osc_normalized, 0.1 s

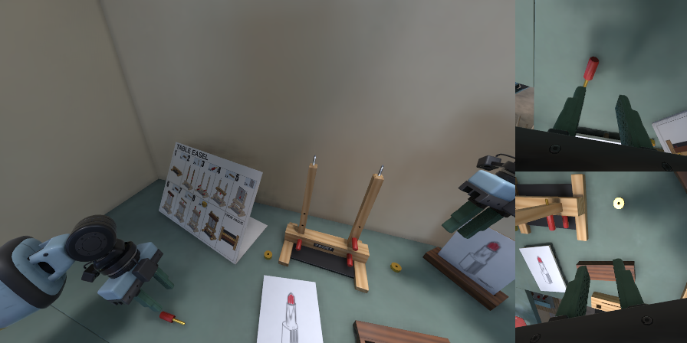R 490 -428 240, 2 32 -95, -11 -94 -32, 30. L 440 228 68, -8 -41 -91, 99 -17 0, 38. Base. Camera 220 0 545, 86 0 -52, 0 -100 0

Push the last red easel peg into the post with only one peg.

[0.000, 0.000, 0.000, 0.000, 0.000, 0.000, 0.46, -0.017, 0.019, -0.036, 0.003, 0.001, -0.044, 0.32, 0.000, 0.000, 0.000]
